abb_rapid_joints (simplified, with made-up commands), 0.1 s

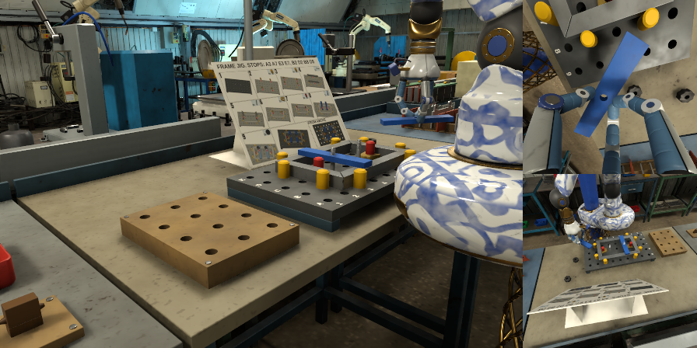R joints 61 26 -36 116 22 46 -19, 58 -398 128, 1 2 -100, -1 -100 -2, 19, tips 0 -32 146, 8 8 142, -3 8 144. Torso joints 594. Base. Camera 432 638 298, 2 -96 -29, -100 -1 -2
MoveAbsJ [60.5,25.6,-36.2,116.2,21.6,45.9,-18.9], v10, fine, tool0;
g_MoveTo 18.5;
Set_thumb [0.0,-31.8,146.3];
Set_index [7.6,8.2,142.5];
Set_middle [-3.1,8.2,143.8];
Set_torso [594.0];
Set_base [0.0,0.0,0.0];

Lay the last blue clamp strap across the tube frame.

MoveAbsJ [55.9,23.8,-37.6,119.2,22.0,45.2,-10.4], v200, fine, tool0;
g_MoveTo 3.3;
Set_thumb [0.0,-7.6,136.4];
Set_index [-8.2,-4.7,130.5];
Set_middle [13.9,-10.7,126.8];
